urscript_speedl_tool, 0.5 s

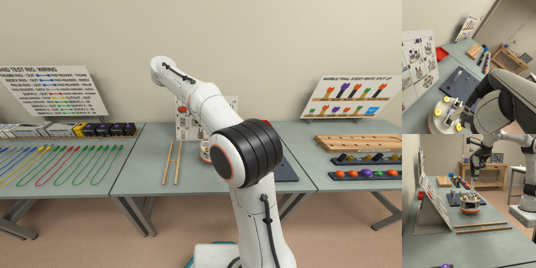R 16 378 562, 8 100 2, 99 -8 7, 5, tips 22 48 176, 22 83 177, 9 64 90, -14 61 79, -31 59 72. Base. Camera 620, 0 62 78, 100 0 0

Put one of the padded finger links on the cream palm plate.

speedl(in_tool([-0.001, -0.003, 0.010, 0.01, -0.01, 0.08]), a=5)
rq_move(255)
set_thumb([0.000, 0.000, 0.000])
set_index([0.000, 0.000, 0.000])
set_middle([0.000, 0.000, 0.000])
set_ring([0.000, 0.000, 0.000])
set_little([0.000, 0.000, 0.000])
set_base([0.000, 0.000, 0.000])
